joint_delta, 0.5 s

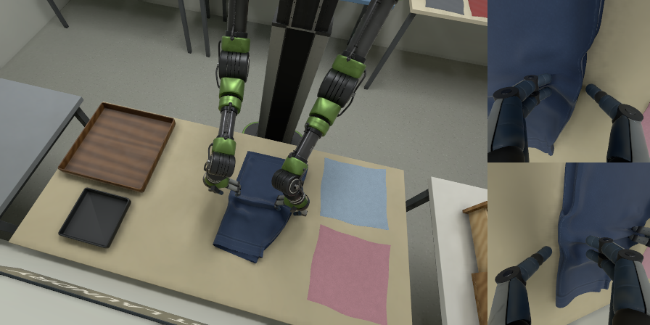R joints -9 27 52 -18 -79 -88, 607 -123 67, -7 37 -93, -16 91 37, 51, tips 0 -35 145, 12 34 147, -12 34 146. L joints -16 31 38 -36 -76 -72, 603 124 30, -1 -9 -100, 17 98 -9, 52, tips 0 35 145, 12 -34 146, -12 -34 146. Torso joints 779. Base. Camera 956 -1 1016, -46 -9 -88, -25 97 3

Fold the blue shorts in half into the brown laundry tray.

R500500500500500500501t500500500i500500500m500500500 L499512461496522518501t500500500m500500500 B500500500
